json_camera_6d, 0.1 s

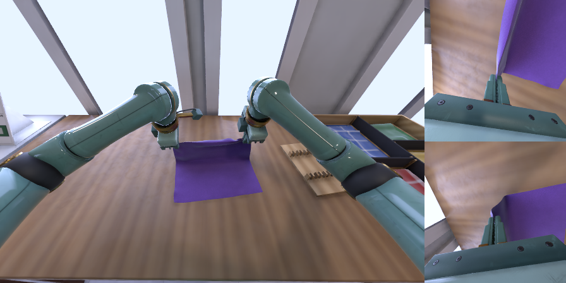R 122 -8 517, -3 47 88, 8 88 -47, 2. L -127 8 497, -3 46 89, 9 88 -46, 2. Base. Head 0 42. Camera 449, 0 -74 -67
{"right": {"position": [0.122, -0.008, 0.517], "rotation": [0.996, -0.059, 0.066, 0.083, 0.881, -0.466], "gripper": 0.002}, "left": {"position": [-0.127, 0.008, 0.497], "rotation": [0.995, -0.067, 0.072, 0.093, 0.884, -0.458], "gripper": 0.002}, "base": [0.000, 0.000, 0.000], "head": [0.000, 0.732]}

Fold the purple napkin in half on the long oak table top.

{"right": {"position": [0.122, -0.007, 0.516], "rotation": [0.996, -0.059, 0.066, 0.083, 0.882, -0.465], "gripper": 0.000}, "left": {"position": [-0.127, 0.009, 0.497], "rotation": [0.995, -0.067, 0.071, 0.092, 0.884, -0.458], "gripper": 0.000}, "base": [0.000, 0.000, 0.000], "head": [0.002, 0.733]}
